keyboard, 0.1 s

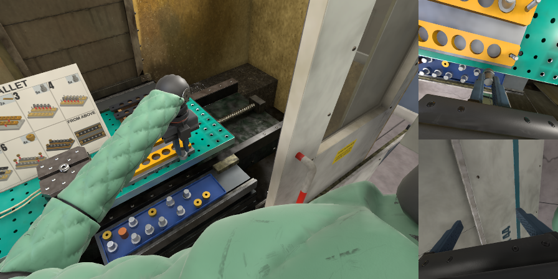R 513 843 405, -47 58 67, 36 81 -45, 110. L -107 553 531, 0 100 0, 83 0 56, 16. Base. Camera 1568, -3 70 72, 100 4 0

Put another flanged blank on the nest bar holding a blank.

L> a16 r4 w14 x16
